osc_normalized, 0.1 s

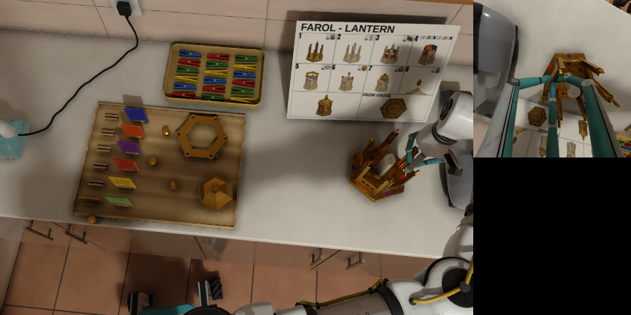R 361 -773 1016, 1 -4 -100, 39 92 -3, 0, tips 0 -8 199, 4 4 199, -4 4 199. Base. Camera 63 -264 2041, 36 -6 -93, -16 -99 0

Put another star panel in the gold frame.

[-0.001, -0.002, -0.036, 0.000, 0.000, 0.000, 0.90, 0.000, 0.000, 0.000, 0.000, 0.000, 0.000, 0.000, 0.000, 0.000, 0.000, 0.000, 0.000]
